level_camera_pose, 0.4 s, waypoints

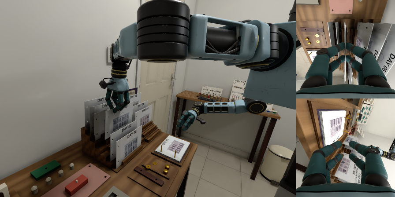R 225 361 740, -64 27 -72, -1 -94 -35, 16, tips 18 -17 131, 19 16 131, -19 16 131, -19 -16 131. L -113 219 560, -4 100 3, -86 -5 51, 0, tips 18 4 130, 19 -6 130, -19 -6 130, -19 5 130. Base. Camera 454, 2 28 96, 100 -8 0
R556590435436527428499406465016t500500500i500500500m500500500r500500500 L472555390496600503414495551000t500500500i500500500m500500500r500500500 B500500500

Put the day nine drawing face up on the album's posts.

R558574437435498424539413469024t500497500i500504500m500504501r500496500 L477542392505600497414506551000t500471478i500541463m500541463r500461465
